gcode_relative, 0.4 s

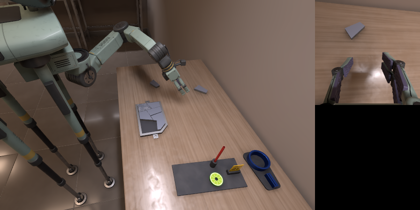R 670 -278 81, 48 -30 -82, -38 -92 12, 69. Base. Camera 181 -772 650, 38 57 -72, 84 -54 2

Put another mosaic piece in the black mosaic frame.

G91 G1 X73.2 Y9.8 Z0.9 A2.6 B-8.0 C-3.0 S69.1
